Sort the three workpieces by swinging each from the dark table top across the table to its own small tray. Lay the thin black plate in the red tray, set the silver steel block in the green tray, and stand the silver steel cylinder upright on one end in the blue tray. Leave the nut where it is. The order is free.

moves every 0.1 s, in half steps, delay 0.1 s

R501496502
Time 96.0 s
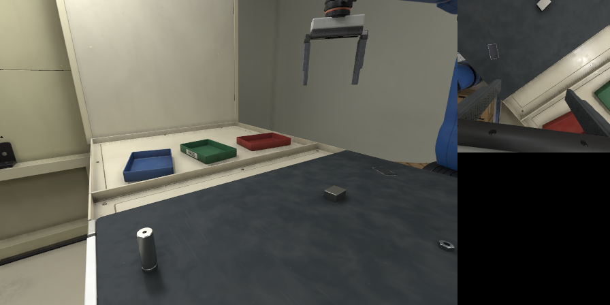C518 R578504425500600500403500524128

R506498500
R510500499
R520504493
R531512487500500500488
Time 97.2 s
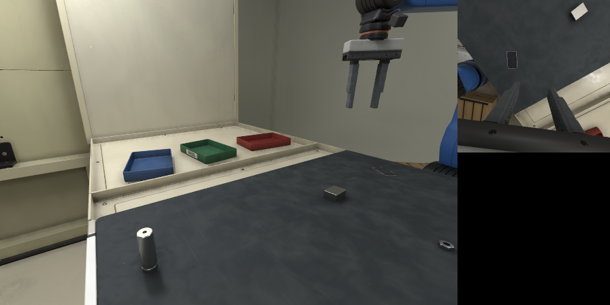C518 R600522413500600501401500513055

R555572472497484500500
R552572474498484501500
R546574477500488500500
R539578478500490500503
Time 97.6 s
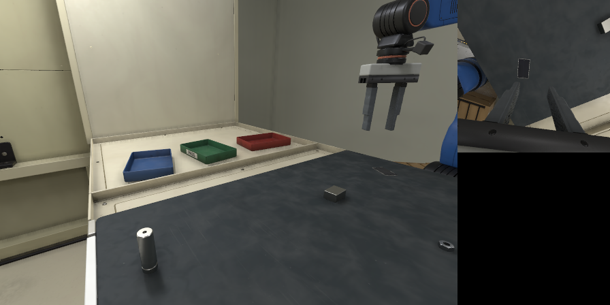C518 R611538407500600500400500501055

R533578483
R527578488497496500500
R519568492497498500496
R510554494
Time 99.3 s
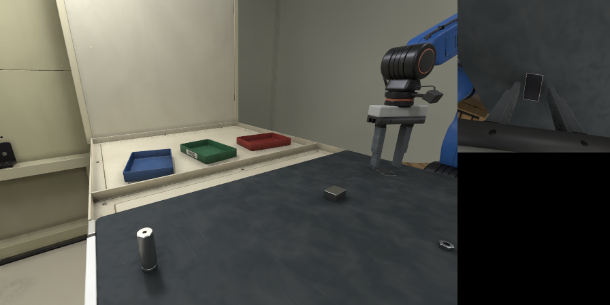C518 R618562403500600500400500497054

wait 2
R501498502
R503500503
R504504505
R505506506
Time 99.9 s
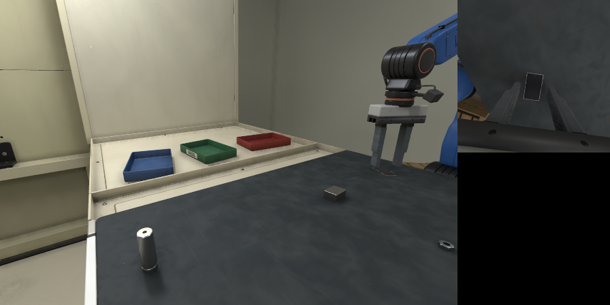C518 R618562403500600500400500497054

R504508505
R504508505
R503506503
R503504503
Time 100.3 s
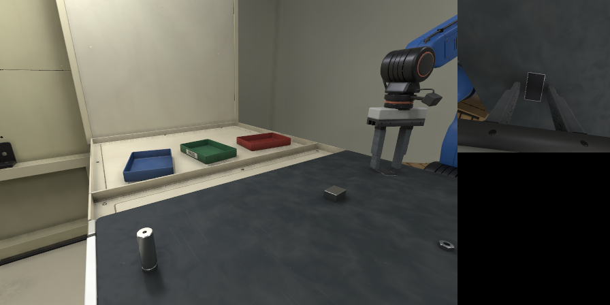C518 R619564404500600500400500497054

R501502502
R503502500
R503502500
hold
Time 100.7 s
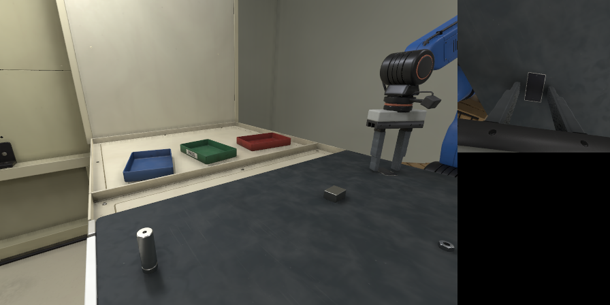C518 R619566404500600500400500497054

R503500503
hold
hold
R501498502
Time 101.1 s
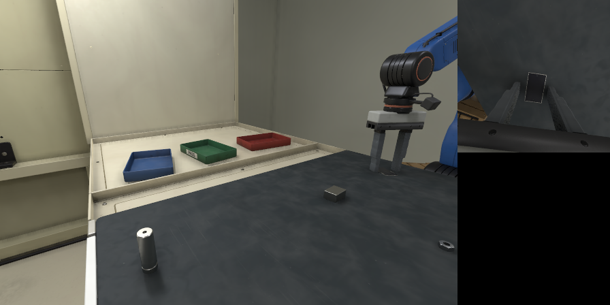C518 R619566404500600500400500497054

hold
R501498502
R501498502
hold
R503500500
R501496502
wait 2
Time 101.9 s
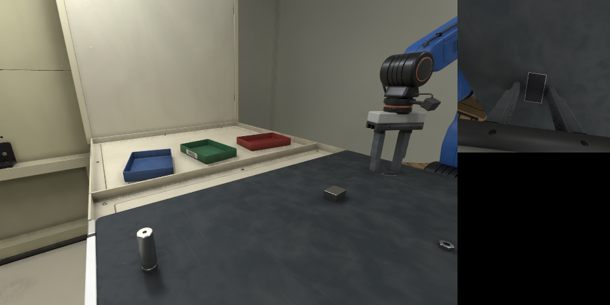C518 R619567404500600500400500497054

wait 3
R503496500500500500496
hold
R501498502
R501498502500500500496
R501498502500500500496
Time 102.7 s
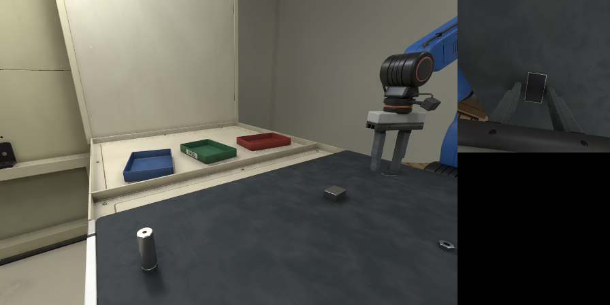C518 R619567404500600500400500497050

R501498502500500500496
R501498502500500500496
R501498502500500500496
R501498502500500500496
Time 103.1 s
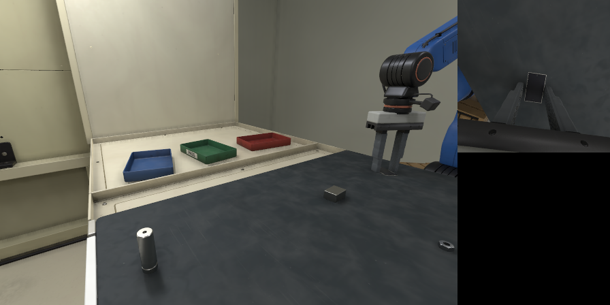C518 R619567404500600500400500497042

R501498502500500500496
R501498502500500500496
R501498502500500500496
R501498502500500500496
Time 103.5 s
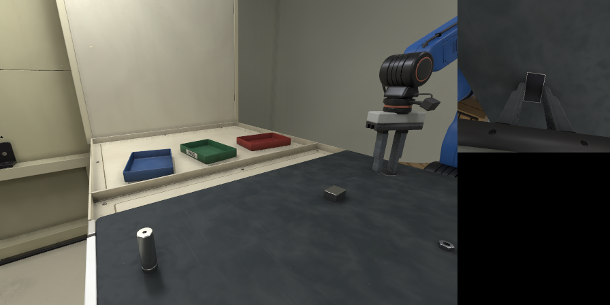C518 R619567404500600500400500497035

hold
R504498502500500500496
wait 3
R501494502
R503488503
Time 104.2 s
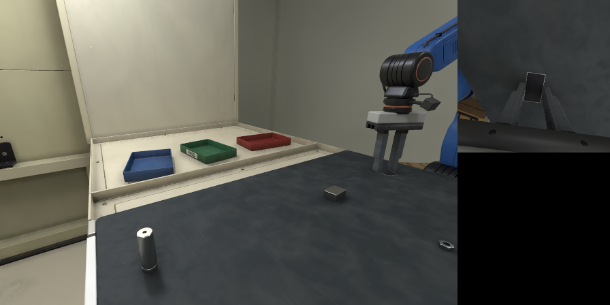C518 R619567404500600500400500497034

R503474500
R503460500
R494446502
R484436509
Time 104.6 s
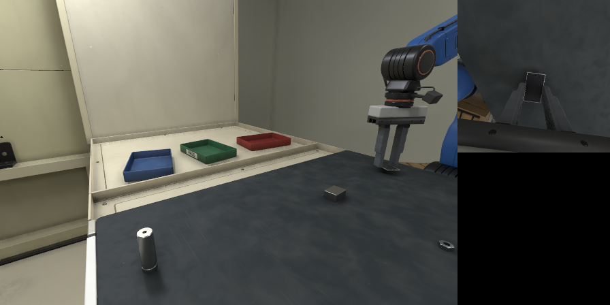C518 R619561404500600500400500497034

R466430516500502500500
R450430521500504500500
R438440532500508500500
R430452541501512502500
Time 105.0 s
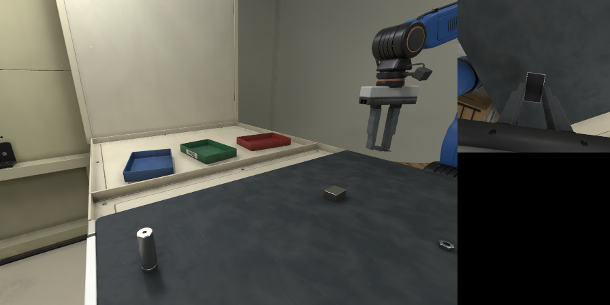C518 R611548408500600499400500499034

R425464548501516502500
R423470552501520502500
R424476556501524502500
R425480561501528502500
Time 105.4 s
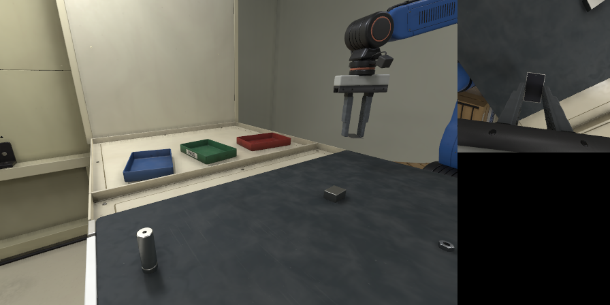C518 R595541417500600499401501511034

R427486565501530502500
R431490567501532502500
R433492570503534500500
R436494573503536500500
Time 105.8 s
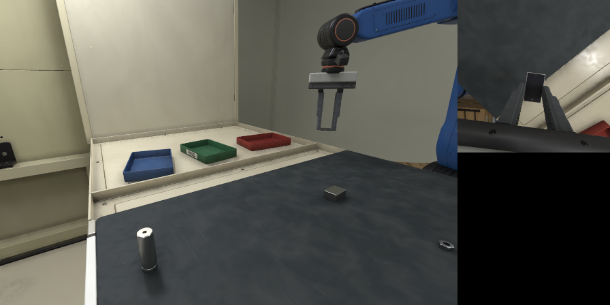C518 R580539430500600499406501533034

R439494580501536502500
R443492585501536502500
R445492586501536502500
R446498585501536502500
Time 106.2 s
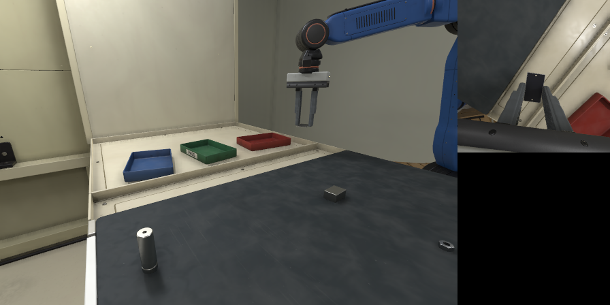C518 R567538446500600499417501556034

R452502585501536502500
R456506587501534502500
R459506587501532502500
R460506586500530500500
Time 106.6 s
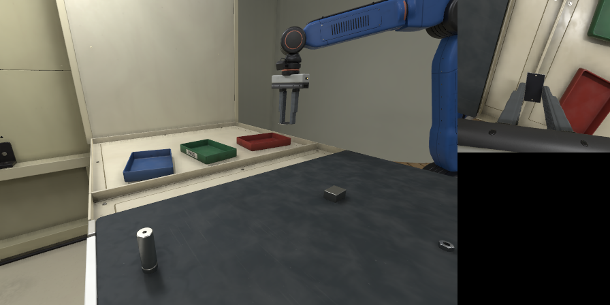C518 R557540464500600499433501574034

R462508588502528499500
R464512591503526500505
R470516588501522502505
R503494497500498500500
